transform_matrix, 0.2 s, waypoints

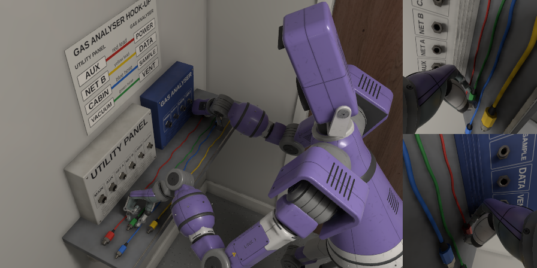R 608 -331 19, 13 -67 -73, 98 21 -2, 9, tips 15 30 123, 16 64 124, 6 43 73, -10 40 65. L 568 254 16, 10 67 -73, -99 17 2, 12, tips 15 -27 125, 15 -66 126, 6 -43 75, -10 -40 66. Base. Camera 23 821 1108, 34 -65 -68, -89 -46 0
right matrix: -0.171 0.977 0.130 0.608 0.710 0.214 -0.671 -0.331 -0.683 -0.022 -0.730 0.019; gripper: 0.009; thumb: 0.015 0.030 0.123; index: 0.016 0.064 0.124; middle: 0.006 0.043 0.073; ring: -0.010 0.040 0.065
left matrix: -0.133 -0.986 0.101 0.568 -0.723 0.166 0.671 0.254 -0.678 0.016 -0.735 0.016; gripper: 0.012; thumb: 0.015 -0.027 0.125; index: 0.015 -0.066 0.126; middle: 0.006 -0.043 0.075; ring: -0.010 -0.040 0.066
base: 0.000 0.000 0.000

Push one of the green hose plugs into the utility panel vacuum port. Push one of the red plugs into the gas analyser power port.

right matrix: -0.172 0.976 0.131 0.608 0.710 0.215 -0.670 -0.331 -0.683 -0.022 -0.731 0.015; gripper: 0.019; thumb: 0.015 0.022 0.124; index: 0.015 0.070 0.126; middle: 0.006 0.043 0.074; ring: -0.010 0.041 0.067
left matrix: -0.134 -0.986 0.101 0.568 -0.723 0.167 0.670 0.254 -0.677 0.017 -0.735 0.014; thumb: 0.014 -0.027 0.125; middle: 0.006 -0.044 0.074
